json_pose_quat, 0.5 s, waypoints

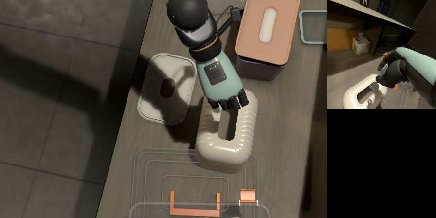R 733 -234 260, 28 3 -96, 53 -84 13, 6, tips 15 32 124, 22 61 125, 5 44 74, -11 40 66, -27 38 60. Camera 676 -656 1312, -8 32 -94, 98 22 -1
{"arm": {"position": [0.733, -0.234, 0.260], "rotation": [0.026, 0.949, 0.281, 0.141], "gripper": 0.006, "thumb": [0.015, 0.032, 0.124], "index": [0.022, 0.061, 0.125], "middle": [0.005, 0.044, 0.074], "ring": [-0.011, 0.040, 0.066], "little": [-0.027, 0.038, 0.060]}}

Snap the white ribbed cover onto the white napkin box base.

{"arm": {"position": [0.733, -0.235, 0.162], "thumb": [0.014, 0.031, 0.124], "index": [0.022, 0.062, 0.125], "middle": [0.005, 0.044, 0.075], "ring": [-0.011, 0.040, 0.067]}}
